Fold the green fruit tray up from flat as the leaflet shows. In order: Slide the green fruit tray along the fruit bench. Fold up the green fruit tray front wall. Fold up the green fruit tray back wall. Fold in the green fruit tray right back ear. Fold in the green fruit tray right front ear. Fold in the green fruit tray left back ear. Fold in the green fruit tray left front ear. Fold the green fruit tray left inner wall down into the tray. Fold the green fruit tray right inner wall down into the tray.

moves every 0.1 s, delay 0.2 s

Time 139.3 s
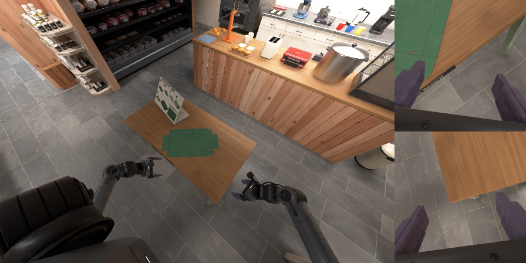C557 R560706284458587526571515568094e590619197 L440719319553579532510531405094e403644225

hold
B502501504
B505504516
B510508532
B515511546
B519514557
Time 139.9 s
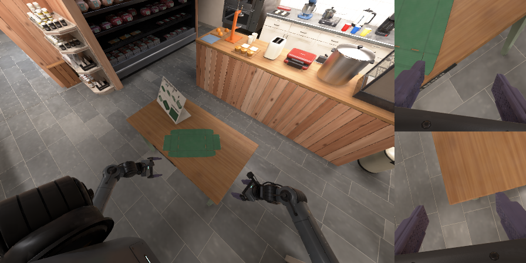C557 R560706283458587526571515568094e590619194 L440719319553579532510531405094e403644226

B522516565
B523518568
B523518568
B521516565
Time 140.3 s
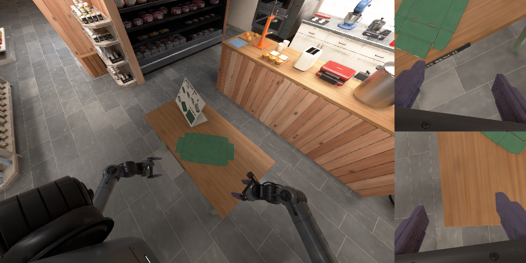C557 R560706284458587526571514568094e590619192 L440718319553579532510531406094e403644226

B518514558
B515512547
B511508533
B506504517
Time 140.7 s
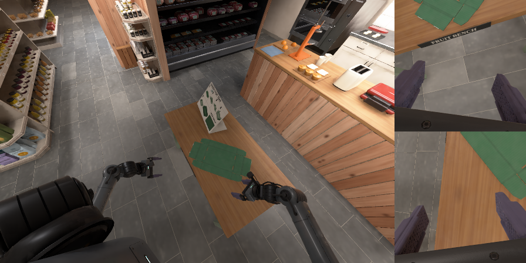C557 R560706284458587526571515568094e590619195 L440718319553579532510531406094e403644225

hold
hold
hold
hold
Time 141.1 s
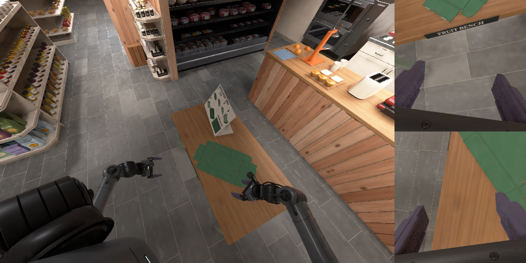C557 R560706284458587526571515568094e590619197 L440719319553579532510531405094e403644225

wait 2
L503500501501501500500
L508500502502504500500
L514499503503506500500
L519498505504508500500
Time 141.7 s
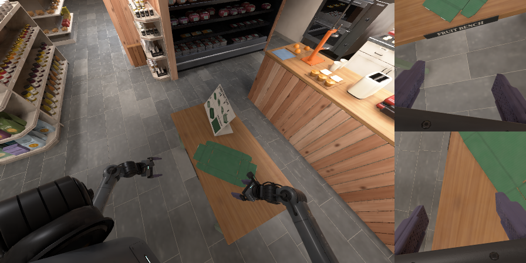C557 R560706284458587526571515568094e590619197 L441719319554578531508532406094e403644226

L525498507506511499500e506506511
L530497508508514499500e508507513
L535495508509516500500e508506514
L539494508511518500500e508506516
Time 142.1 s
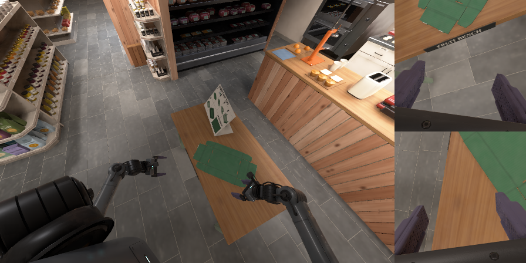C557 R560706284458587526571514568094e590619197 L450718321559576529496539408094e405646230

L543493509513520499500e510507518
L547491509515522499500e511507521
L550488508516523499500e512507523
L553486507518525500500e513507525
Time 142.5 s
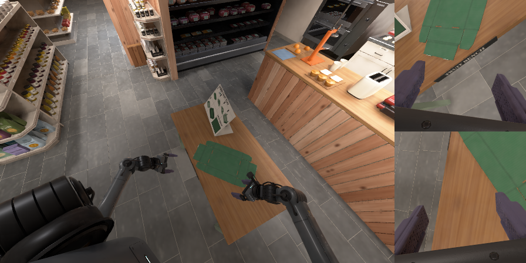C557 R560706284458587526571514568094e590619197 L468715325567570524471555422094e410649238

L554485506521527500500e514506526
L555483506523528499500e515504528
L556480504524529499500e516503530
L556479503526530499500e517502531
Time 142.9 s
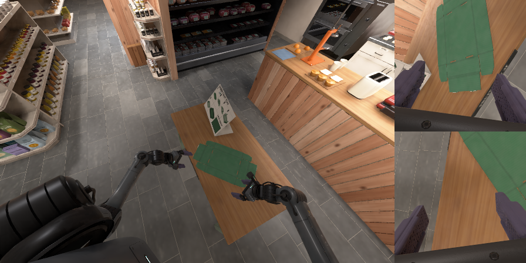C557 R560706284458587526571514568094e590619197 L492709328575564516447573458094e416652250

L554478501529531499500e518501532
L552477499530532498500e518498533
L550477498531532498500e518496534
L547477498533532498500e519494534
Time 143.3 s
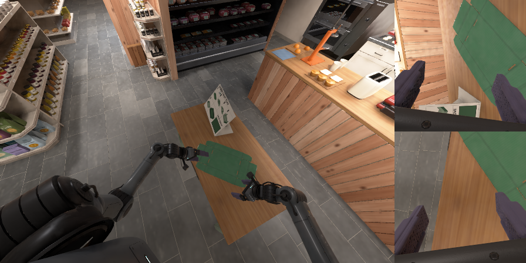C557 R560706284458587526571514568094e590619197 L516699329581558505442579518094e424652264

L544477497535533498500e518492534
L540478497536533498500e518490535
L536480498536533498500e518488534
L532482498536533499500e518486534
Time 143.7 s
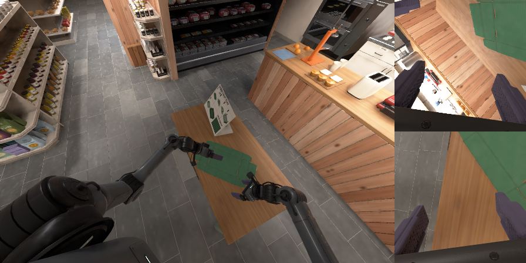C557 R560706284458587526571514568094e590619197 L537690328582557493469554578094e432649279

L528483500537533499500e517484533
L523485502537533498500
L519486504536533499500
L516488507535532500500
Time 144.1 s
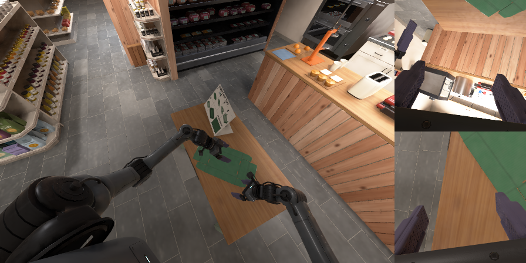C557 R560706284458587526571514568094e590619197 L551681328577562485523495597094e439642294

L512489510535532500500
L507491513534531500500
L505491516533531501500
L502492518532530502500
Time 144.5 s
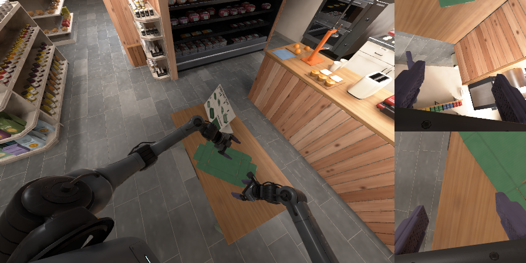C557 R560706284458587526571514568094e590619197 L557677331570570484560455566094e445631307

L499492521530529502500
L496493523528528503500
L495492525527526504500
L493491526526525505500
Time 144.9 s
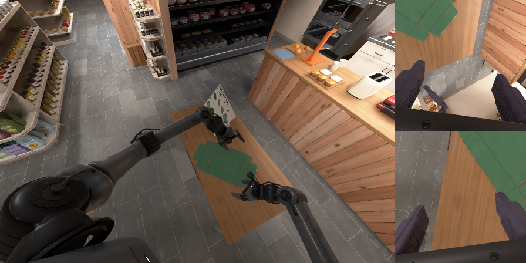C557 R560706284458587526571514568094e590619197 L557673340562578489579439507094e448621316

L491491527524524506500
L490491528522523506500
L489491527520521506500
L488490526518519506500e500478512
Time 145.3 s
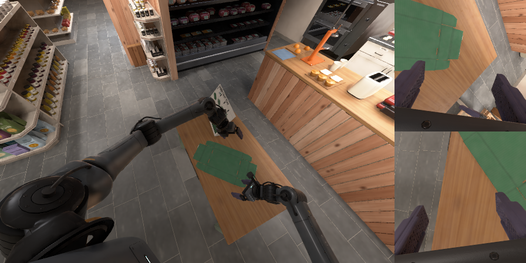C557 R560706284458587526571514568094e590619197 L553669353552586500574455450094e450611322

L488490526516518506500e500477511
L489490524515516506500
L489491522513514506500
L489492519511512505500
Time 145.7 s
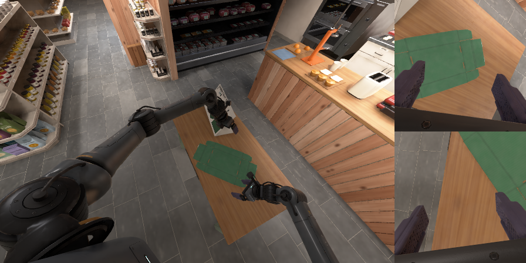C557 R560706284458587526571514568094e590619197 L548665363546589508561475425094e450602327

L490492517509510505500
L491494515508509505500
L494494513507507503500
L495496509505505502500
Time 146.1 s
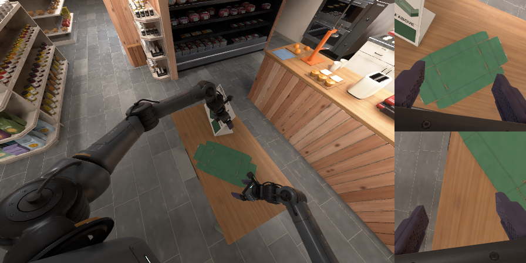C557 R560706284458587526571514568094e590619197 L543661372540590515547494412094e450597329

L496497505503503502500
L498498503
hold
hold
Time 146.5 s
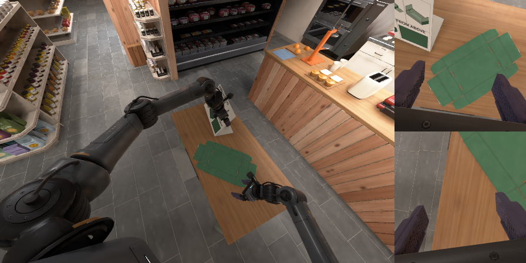C557 R560706284458587526571514568094e590619197 L542660375538591518542500409094e449595329

hold
hold
R502494504500503499460 L500500500500501500460
R505488510500507499460 L500500500500501500460
R508481516500512498460 L500500500500500500460
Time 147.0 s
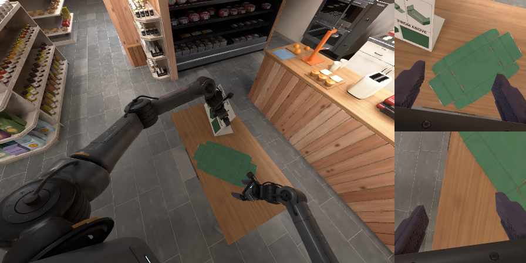C557 R560706284458587526572514568094e590619197 L542660375538591518542500409094e449595330

R508476519500515498500
R509474520499516497500
R510473521499516497460 L500500500500500500460
R510473523500516497460 L500500500500500500460
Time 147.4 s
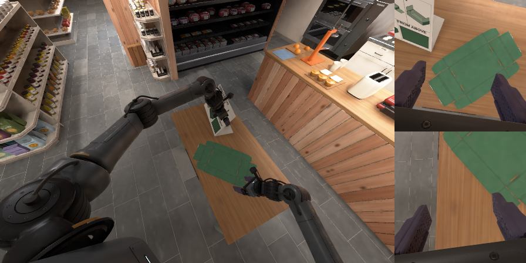C557 R563697291466588533584512553072e592617197 L542660375539591517542500409077e449595330

R510473522500516497460 L501500500500500500460
R510473522500517498465 L500500500500500500460
R510473522500517498500
R509474521500516497500
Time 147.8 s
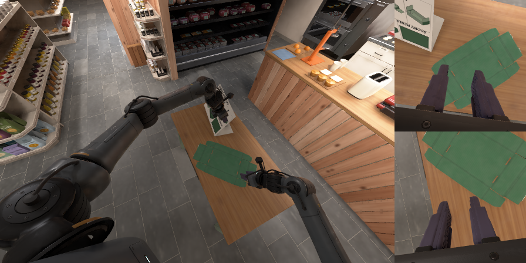C557 R569684302481590540596508527007e592614201 L542660375539591517541500409012e450595329

R510473522499516497500
R510473522499516497500
R510473522500516497500
R510474520500516497500
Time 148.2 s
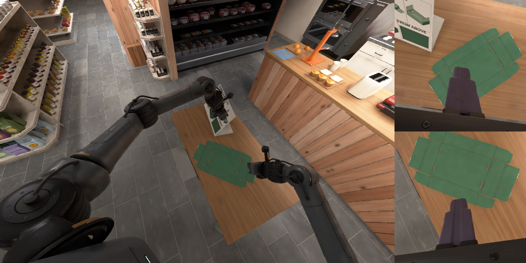C557 R572673310493590542600505506000e590609209 L542660375539591517542500409000e449595329

R509476519500515497500
R507481516500512498500
R505487511499508498500
R503493505499504499500
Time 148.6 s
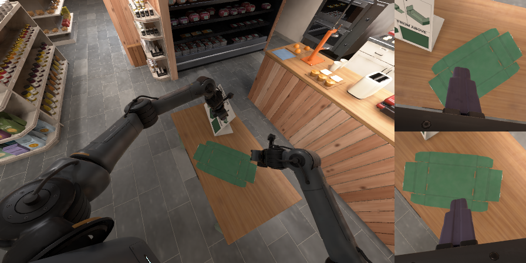C557 R576662319506590542598501483000e587603218 L542660375539591518542500409000e449595329

hold
hold
hold
hold
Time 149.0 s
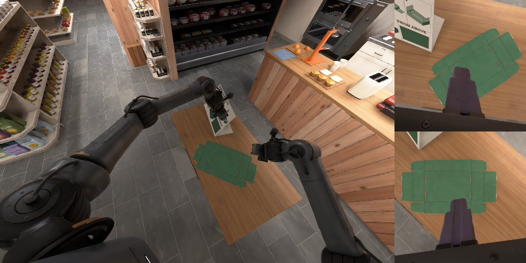C557 R577660321510591541597500477000e586602220 L542660375539591517542500409000e449595329

R500502500 L500502500
R500505500e499508499 L500505500e500503501
R499508499e499512499 L500508500e500507501
R499511499e500513499 L500511500e500511500
